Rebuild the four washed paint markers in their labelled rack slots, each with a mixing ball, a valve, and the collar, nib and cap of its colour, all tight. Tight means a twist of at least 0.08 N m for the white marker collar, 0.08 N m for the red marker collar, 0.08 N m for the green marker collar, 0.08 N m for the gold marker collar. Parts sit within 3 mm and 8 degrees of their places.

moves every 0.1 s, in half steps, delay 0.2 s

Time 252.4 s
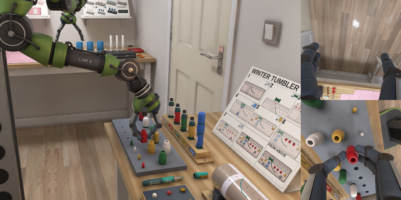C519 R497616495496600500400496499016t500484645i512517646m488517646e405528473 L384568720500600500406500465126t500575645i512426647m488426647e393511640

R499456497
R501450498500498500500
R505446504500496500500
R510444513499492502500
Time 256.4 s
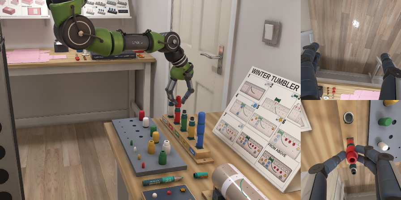C519 R530599538495600500404495472016t500483645i512517646m488516646e443529489 L384568720500600500406500465126t500575645i512426647m488426647e393511639

hold
hold
hold
hold
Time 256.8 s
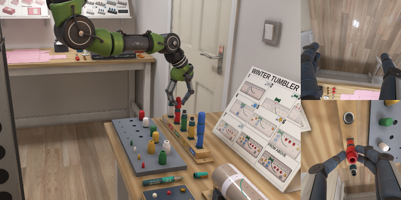C519 R530600538495600500404495472016t500483645i512517646m488516646e443529489 L384568720500600500406500465126t500575645i512426647m488426647e393511639

R499500497
R499504497
R499506497
R499508497
R496508498
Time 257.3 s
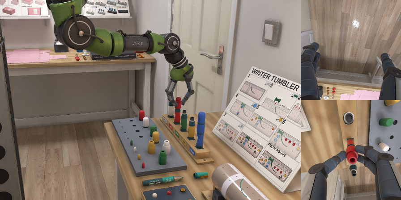C519 R530601538495600500404495472016t500483645i512517646m488516646e443529489 L384568720500600500406500465126t500575645i512426647m488426647e393511639

R496508498
hold
hold
Rt500509497i500492497m500492497
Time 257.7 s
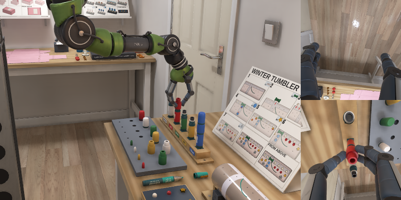C519 R530602538495600500404495472016t500483645i512517646m488516646e443529489 L384568720500600500406500465126t500575645i512426647m488426647e393511639

hold
hold
R497504497500508500500t500510497m500491497
R498504495500516500500t500510496i500491497
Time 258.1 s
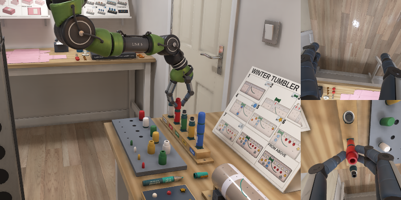C519 R530602538495600500404495472016t500483645i512517646m488516646e444529489 L384568720500600500406500465126t500575645i512426647m488426647e393511639

R498504495500528500500
R500504496500538500500
R499504497500544500500
R499504497500548500500
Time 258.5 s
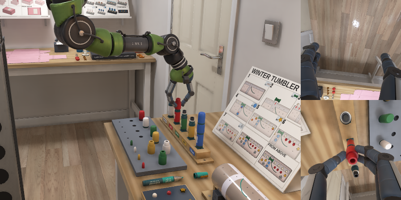C519 R530602538495600501402495482016t500484645i512517646m488516646e444529489 L384568720500600500406500465126t500575645i512426647m488426647e393511639

R499504497500548500500
R499504497500548500500
R498504495500546500500
R498504495498546499500
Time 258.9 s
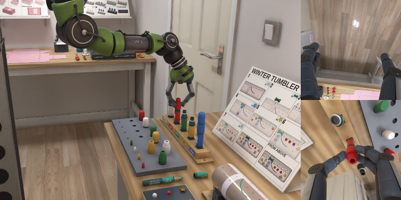C519 R530602538495600502401495510016t500484645i512517646m488516646e445528491 L384568720500600500406500465126t500575645i512426647m488426647e393511639

R498504495498548499500
R499502497500548500500
R499502497500548500500
R497502497500546500500
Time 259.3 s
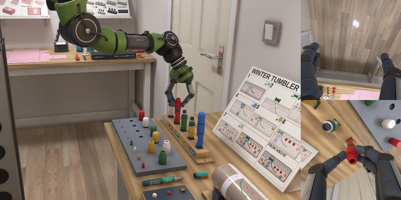C519 R530602538497600503407496537016t500484645i512517646m488516646e447528493 L384568720500600500406500465126t500575645i512426647m488426647e393511639

R498502495500546500500
R498504495500548500500
R498504495499548502500
R497502497499548502500
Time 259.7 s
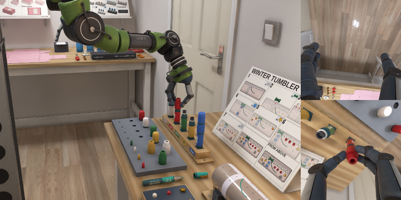C519 R530602538498600505421495560016t500484645i512517646m488516646e449527495 L384568720500600500406500465126t500575645i512426647m488426647e393511639

R497502497499546502500
R497504497500546500500
R497504497500548500500
R497502497500546500500
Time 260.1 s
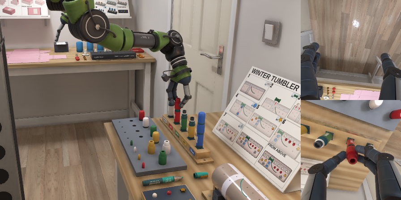C519 R530602538498600505440495580016t500484645i512517646m488516646e453525498 L384568720500600500406500465126t500575645i512426647m488426647e393511639

R497502497497540501500
R497502497499530502500
R497502497500518500500
hold
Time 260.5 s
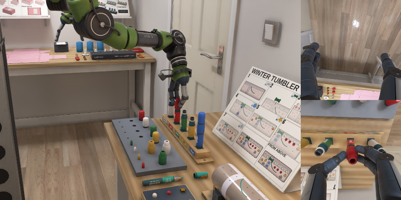C519 R530602538500600505463496593016t500484645i512517646m488516646e456524500 L384568720500600500406500465126t500575645i512426647m488426647e393511639

R499502497500504500500
hold
hold
R499502497500508500500
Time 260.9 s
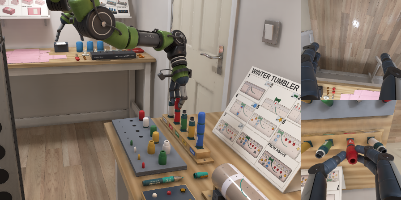C519 R530602538500600505468495595016t500484645i512517646m488516646e457523501 L384568720500600500406500465126t500575645i512426647m488426647e393511639

R497502497500516500500
R497502497500528500500
R497502497500538500500
R497502497500544500500
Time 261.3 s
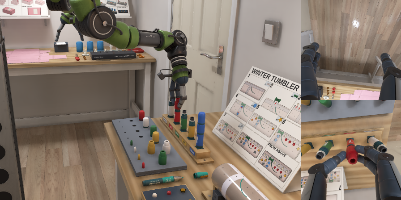C519 R530602538501600505474495596016t500484645i512517646m488516646e457523501 L384568720500600500406500465126t500575645i512426647m488426647e393511639

R497502497500548500500
R497502497500548500500
R497504497499548502500
R497502497499546502500
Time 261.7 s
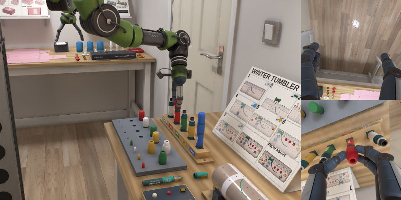C519 R529602537502600505499495600016t500484645i512517646m488516646e460521503 L384568720500600500406500465126t500575645i512426647m488426647e393511639

R497502497499546502500
R497502497500546500500
R497502497502548501500
R496502498502548501500
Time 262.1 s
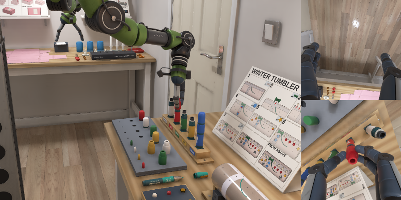C519 R529602537503600503526496596016t500484645i512517646m488516646e464519505 L384568720500600500406500465126t500575645i512426647m488426647e393511639

R498502499500548500500
R498502499500548500500
R499502497500546500500
R497502497502546501500
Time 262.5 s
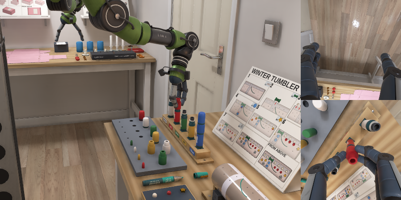C519 R529602538504600503552495585016t500484645i512516646m488516646e467518505 L384568720500600500406500465126t500575645i512426647m488426647e393511639

R497502497502546501500
R498502499500548500500
R498502499499548502500
R498502499500548500500
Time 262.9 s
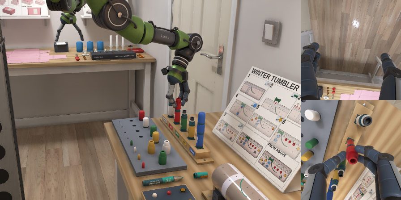C519 R529602538505600502573495568016t500484645i512516646m488516646e469517505 L384568720500600500406500465126t500575645i512426647m488426647e393511639

R498502499502548501500
R497504497502546501500
R497504497502546501500
R499504497500546500500
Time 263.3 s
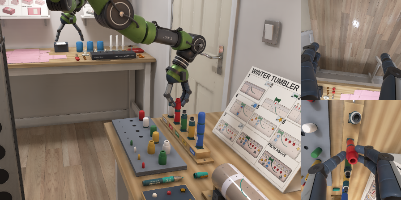C519 R529602538505600500589495545016t500484645i512516646m488516646e471516505 L384568720500600500406500465126t500575645i512426647m488426647e393511639

R498502499500548500500
R498502499500548500500
R498502499502548501500
R499502497502548501500
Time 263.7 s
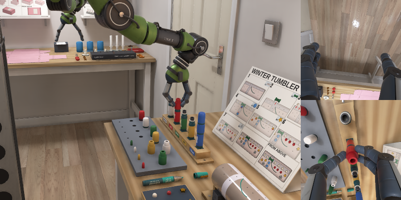C519 R529602538505600499598495518016t500484644i512516646m488516646e472516503 L384568720500600500406500465126t500575645i512426647m488426647e393511639

R499502497502546501500
R499502497500540500500
R499502497500530500500
R499502497500518500500
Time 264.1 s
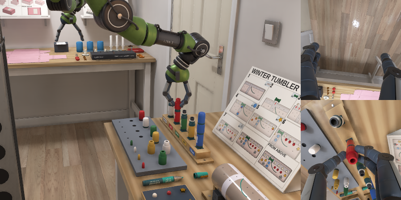C519 R529602538504600498599496491016t500484644i512516646m488516646e471517501 L384568720500600500406500465126t500575645i512426647m488426647e393511639

hold
Rt500510497i500492498m500490496
hold
hold
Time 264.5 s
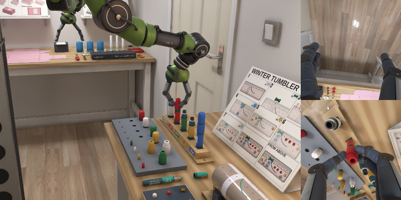C519 R529602538504600497598496481016t500484644i512516646m488516646e470518500 L384568720500600500406500465126t500575645i512426647m488426647e393511639

R499502497500508500500
R499502497500518500500
R499502497500530500500
R497502497501538498500
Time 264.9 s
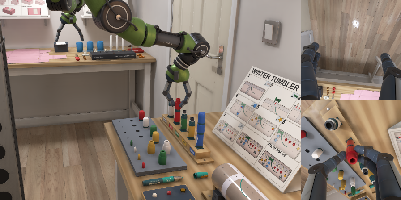C519 R529602538504600497597496478016t500483645i512516646m488516646e470518500 L384568720500600500406500465126t500575645i512426647m488426647e393511639

R499502497501544498500
R496502498502546501500
R498500499502548501500
R498502499500548500500
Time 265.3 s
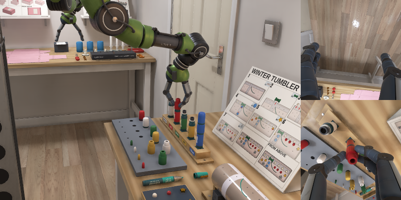C519 R529602538504600496590495457016t500483645i512516646m488516646e468519498 L384568720500600500406500465126t500575645i512426647m488426647e393511639

R499502497500548500500
R499502497500546500500
R499502497501546498500
R499502497501546498500
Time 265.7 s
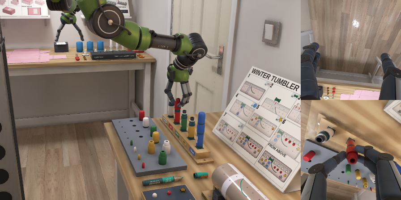C519 R529602538502600495575495434016t500483645i512516646m488516646e465521496 L384568720500600500406500465126t500575645i512426647m488426647e393511639

R501502498500548500500
R501502498502548501500
R501502498502548501500
R500502496501546498500
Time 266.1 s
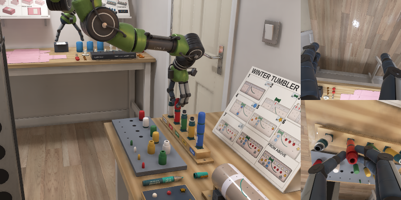C519 R529602538501600495554495416016t500483645i512516646m488516646e461523494 L384568720500600500406500465126t500575645i512426647m488426647e393511639

R500502496500546500500
R502502496500548500500
R501502498500548500500
R499502497501548498500
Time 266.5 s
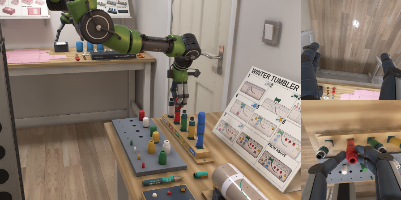C519 R529602538499600495529495404016t500483645i512516646m488516646e457525492 L384568720500600500406500465126t500575645i512426647m488426647e393511639

R499502497501546498500
R500502496501546498500
R502502496500546500500
R500502496500548500500
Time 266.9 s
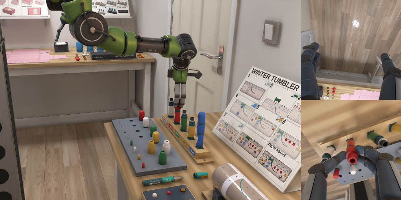C519 R529602539498600495501495400016t500483645i512516646m488516646e453526490 L384568720500600500406500465126t500575645i512426647m488426647e393511639

R499502497500548500500
R499502497501548498500
R499502497500546500500
R499500497500546500500
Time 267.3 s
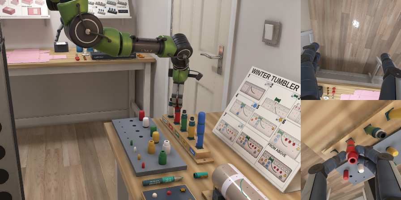C519 R529602538497600496473495404016t500483645i512516646m488516646e450527489 L384568720500600500406500465126t500575645i512426647m488426647e393511639

R499500497500546500500
R499502497501548498500
R499502497501548498500
R500500496500546500500
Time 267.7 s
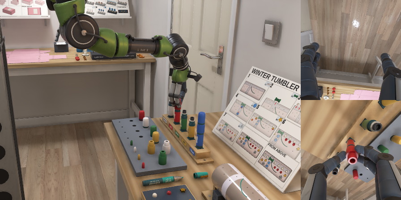C519 R529602539496600497448495415015t500483645i512516646m488516646e447528488 L384568720500600500406500465126t500575645i512426647m488426647e393511639

R500500496500538500500
R499500497500530500500
hold
R499500497
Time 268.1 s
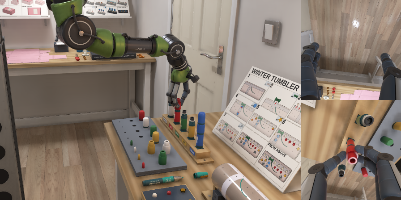C519 R530602538495600498428495431015t500483645i512516646m488516646e445529488 L384568720500600500406500465126t500575645i512426647m488426647e393511639

hold
hold
R499502497500502500500t500505499i500496499m500496499
Rt500501500i500499500m500499500
Rt500498500i500502500m500501500
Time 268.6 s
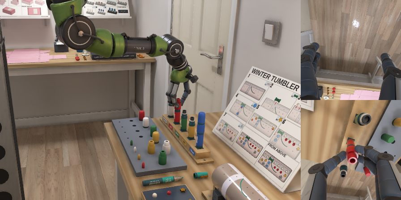C519 R530602538495600498424495435016t500483645i512516646m488516646e444529488 L384568720500600500406500465126t500575645i512426647m488426647e393511639

Rt500497500i500503500m500503500
Rt500496500i500504500m500504500
Rt500491500i500508500m500509500
Rt500491500i500508500m500509500
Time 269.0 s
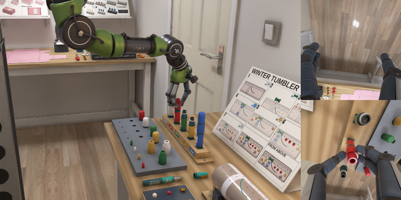C519 R529602538495600498424495435021t500481645i512519646m488518646e444529488 L384568720500600500406500465126t500575645i512426647m488426647e393511639

Ri500507500
hold
hold
R497498497502500496500
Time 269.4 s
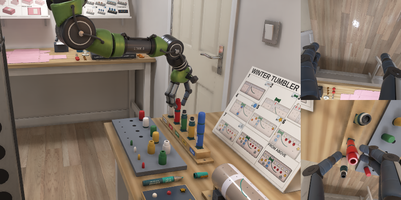C519 R530602538495600498424495435038t500472645i512527646m488527646e444529488 L384568720500600500406500465126t500575645i512426647m488426647e393511639

R496498494503500493500
R494498493504490491500
R495500496503474493500
R497498497502452496500
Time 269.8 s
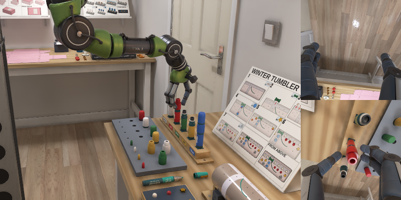C519 R529602538498600499424498435039t500471645i512528646m488528646e443529487 L384568720500600500406500465126t500575645i512426647m488426647e393511639

R499498497500430500500
R499498497502414501500
R501498498502404501500
R501498498502402501500
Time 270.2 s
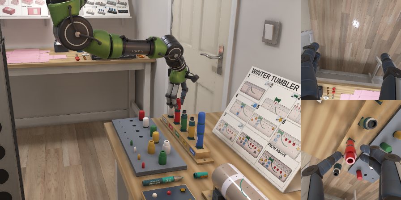C519 R529602538500600499447499415039t500471645i512528646m488528646e443529486 L384568720500600500406500465126t500575645i512426647m488426647e393511639

R501498498502400501500
R500500496502402501500
R501498498502402501500
R501498498500402500500
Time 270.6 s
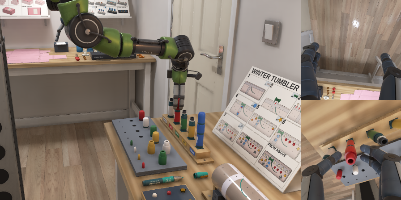C519 R529602538500600500503500400039t500471645i512528646m488528646e450527488 L384568720500600500406500465126t500575645i512426647m488426647e393511639

R501498498500402500500
R499500497500402500500
R499498497499402502500
R498498499499402502500
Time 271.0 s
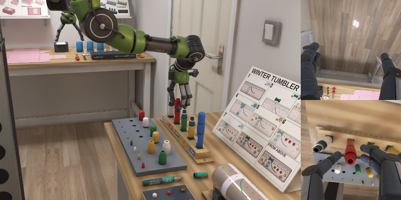C519 R529602538501600500558499419039t500471645i512528646m488528646e460524492 L384568720500600500406500465126t500575645i512426647m488426647e393511639

R498498499499402502500
R498498499499402502500
R498498499499402502500
R498496499500402500500
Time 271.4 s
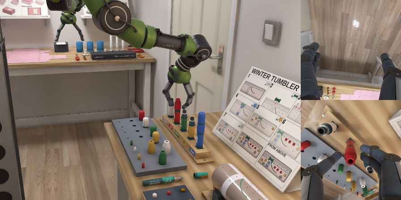C519 R529603537500600500594499465039t500471645i512528646m488528646e470518497 L384568720500600500406500465126t500575645i512426647m488426647e393511639

R499496497500402500500
R499496497500402500500
R499498497499402502500
R498498499499402502500
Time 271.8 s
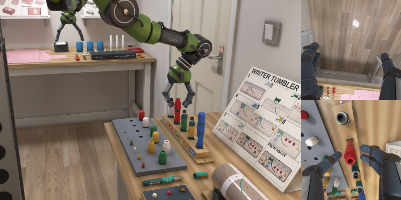C519 R530602538501600500597499523039t500471645i512528646m488528646e475514503 L384568720500600500406500465126t500575645i512426647m488426647e393511639

R498498499500402500500
R496498498500402500500
R496498498500402500500
R497498497498402499500
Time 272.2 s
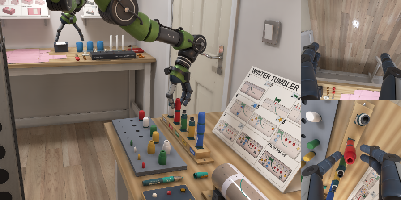C519 R530602538500600500568500573039t500471645i512528646m488528646e474513508 L384568720500600500406500465126t500575645i512426647m488426647e393511639

R497498497498402499500
R497498497498402499500
R499498497500402500500
R499500497501402498500
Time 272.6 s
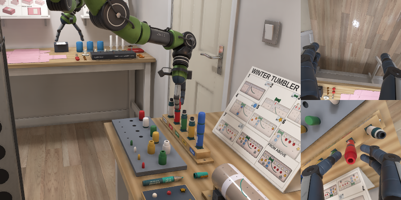C519 R530602538500600500515500599039t500471645i512528646m488528646e467517507 L384568720500600500406500465126t500575645i512426647m488426647e393511639

R497500497501402498500
R497500497501402498500
R497500497500402500500
R499498497500402500500
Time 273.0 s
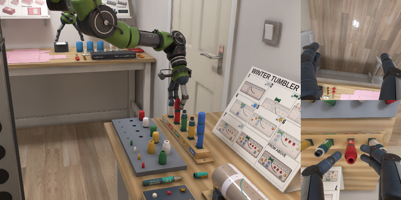C519 R530602538500600500458500591039t500471645i512528646m488528646e458522503 L384568720500600500406500465126t500575645i512426647m488426647e393511639

R499498497501402498500
R499498497501402498500
R497500497501402498500
R497500497501402498500
